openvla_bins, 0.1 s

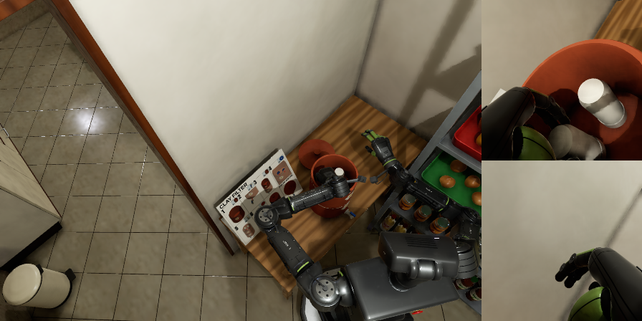R 566 -88 1482, -22 -39 90, -31 -84 -44, 55, tips 15 12 125, 24 82 126, 6 82 125, -10 40 66, -21 39 60. L 385 99 1452, 13 47 87, 22 85 -49, 38, tips 16 -19 124, 23 -72 125, 6 -73 125, -10 -40 60, -21 -40 55. Base. Camera 1645, -13 -47 -88

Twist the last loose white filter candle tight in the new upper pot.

128 128 128 128 128 128 147 128 128 128 128 128 128 128 128 128 128 128 128 128 128 128 127 129 128 133 147 164 63 128 128 128 128 128 128 128 128 128 128 128 128 128 128 128 128 128 128
